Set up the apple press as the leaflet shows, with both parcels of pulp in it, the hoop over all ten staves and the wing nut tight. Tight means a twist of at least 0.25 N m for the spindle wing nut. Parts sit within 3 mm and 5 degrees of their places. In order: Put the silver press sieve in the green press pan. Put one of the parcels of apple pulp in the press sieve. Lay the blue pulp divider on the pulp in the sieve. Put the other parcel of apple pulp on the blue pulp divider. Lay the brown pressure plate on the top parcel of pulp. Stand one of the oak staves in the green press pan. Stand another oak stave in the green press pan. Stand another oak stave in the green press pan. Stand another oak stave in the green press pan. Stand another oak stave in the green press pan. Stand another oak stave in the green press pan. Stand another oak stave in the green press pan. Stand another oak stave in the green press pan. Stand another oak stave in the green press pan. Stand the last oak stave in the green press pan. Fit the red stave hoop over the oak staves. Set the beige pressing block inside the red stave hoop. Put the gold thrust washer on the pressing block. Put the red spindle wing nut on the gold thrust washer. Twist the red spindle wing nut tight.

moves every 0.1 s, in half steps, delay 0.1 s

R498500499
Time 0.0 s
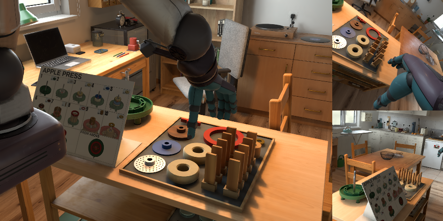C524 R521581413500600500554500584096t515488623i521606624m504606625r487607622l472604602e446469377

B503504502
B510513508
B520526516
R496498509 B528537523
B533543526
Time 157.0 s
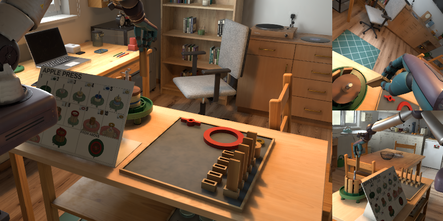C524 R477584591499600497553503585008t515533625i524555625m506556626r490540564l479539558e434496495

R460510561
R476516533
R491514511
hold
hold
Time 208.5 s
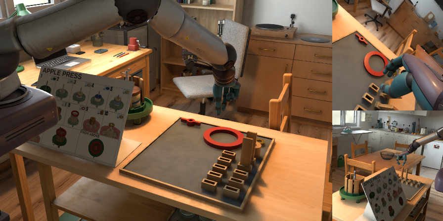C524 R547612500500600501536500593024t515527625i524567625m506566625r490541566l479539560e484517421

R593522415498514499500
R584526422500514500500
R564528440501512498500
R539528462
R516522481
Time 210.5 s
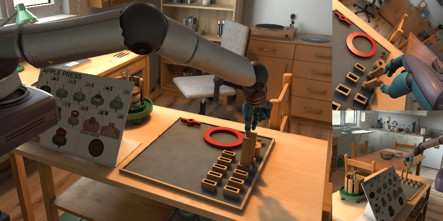C524 R566621484500600500545500589024t515527625i524567625m506566625r490541566l479539560e488531417

R498546499
R498538499
R498528499500500500500
R498516499
hold
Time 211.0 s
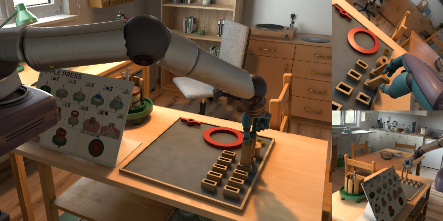C524 R566629484500600500545500589024t515527625i524567625m506566625r490541566l479539560e489538418

hold
hold
Rt500506500i500495500m500495500
hold
Rt500506500i500494500m500495500
Rt500506500i500494500m500495500
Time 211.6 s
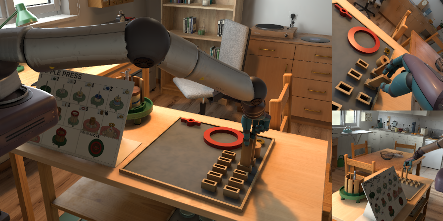C524 R566631484500600500545500589017t515531625i524563626m506563625r490541566l479539560e489538418

Rt500505500i500494500m500495500
Rt500506500i500494500m500495500
Rt500501500i500499500
Rt500504498i499498499m500499499l500500499
R496486498r500500499
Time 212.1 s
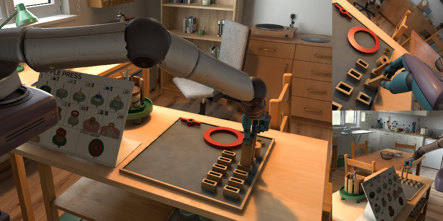C524 R566630484500600500545500589007t515535626i524557626m507557626r490541566l479539560e489538418

R496466498l500500498
R496440498t501503499r500500499e493464491
R498420499e491456490
R484414507
R459420520
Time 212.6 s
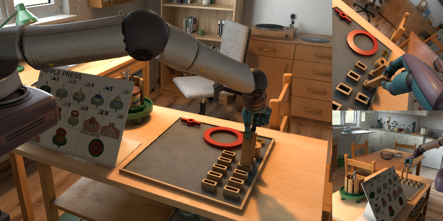C524 R566623484500600500545500589007t515535624i523557626m507558625r490541564l478539558e488533417

R429436536
R402452549
R386466557
R378470560
R377472562
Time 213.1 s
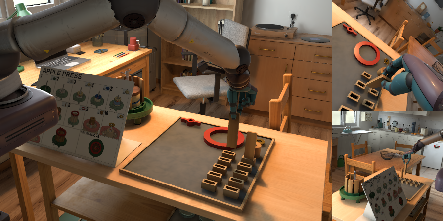C524 R553610491500600500545500589007t515535624i523557626m507558625r490541564l478539558e483516416

R377472562
R378474560
R379474558
R390476552499500502500
R409478543
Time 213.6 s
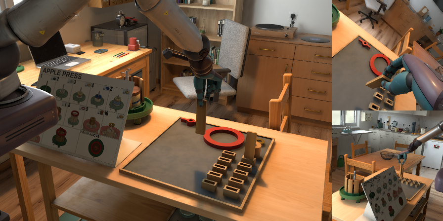C524 R528605504500600500545500589007t515535624i523557626m507558625r490541564l478539558e474499424

R438484531
R465490516
hold
hold
hold
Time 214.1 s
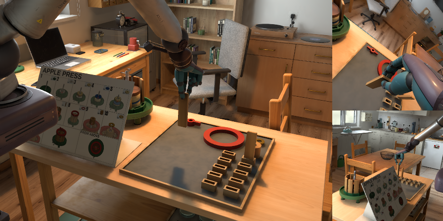C524 R515602510500600500545500589007t515535624i523557626m507558625r490541564l478539558e469491430

R491490518500508500500
R483480541500518500500
R470464572501530498500
R462452593501538498500
R457444605501544498500e386444657
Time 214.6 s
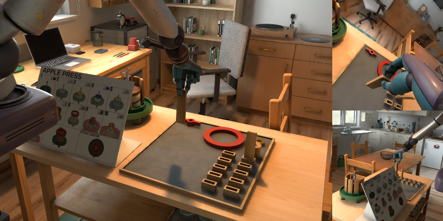C524 R514601514499600500550501587007t515535624i523557626m507558625r490541564l478539558e465487439

R458440608501546498500e375458652
R459438611501548498500e373474640
R459438611502550496500e370490633
R456440612502550496500e375504622
R454442613502550496500
